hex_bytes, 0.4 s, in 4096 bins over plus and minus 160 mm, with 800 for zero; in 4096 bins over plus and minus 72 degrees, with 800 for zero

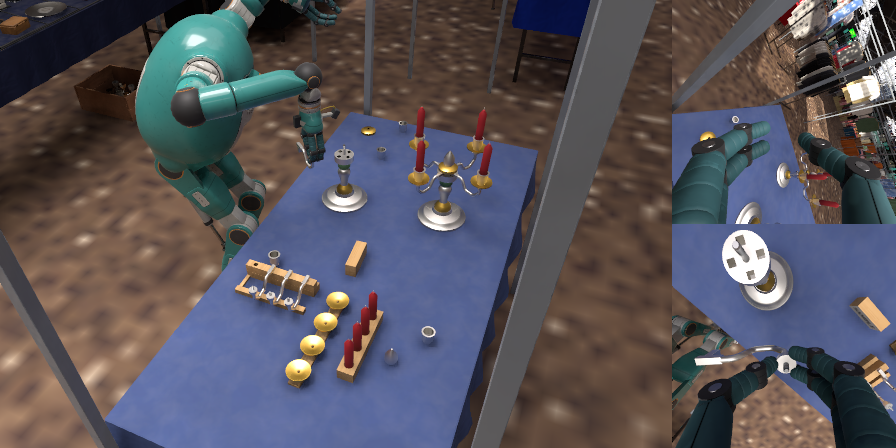R -81 897 1315, 0 100 -1, 42 -1 -91, 11, tips 0 -15 145, 12 13 146, -12 13 146. L -17 695 1807, 90 42 -5, 34 -79 -51, 30, tips 0 24 145, 12 -23 147, -12 -23 146. Base. Camera 1883, -1 66 75, 100 2 0

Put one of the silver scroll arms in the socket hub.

8077E57EC7FE7FF90AFFF800800800800800800800800800800800800800800800C21800800800800800800800800800800800800
